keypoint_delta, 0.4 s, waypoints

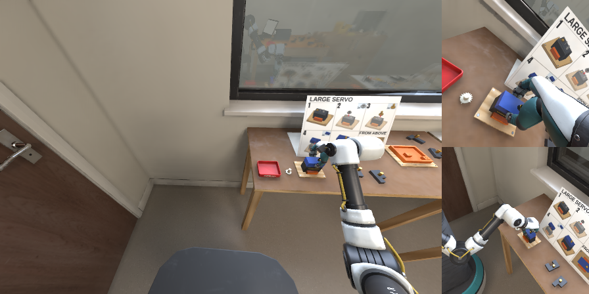R 420 528 409, 0 100 0, 6 0 100, 32, tips 15 22 124, 23 69 125, 7 69 125, -10 42 56, -22 41 51. Base. Camera 600, -1 73 69, 100 1 0

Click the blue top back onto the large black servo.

R501505500500499514499499486t502532489i498484495m499485494r500501499l501499501 B500501500
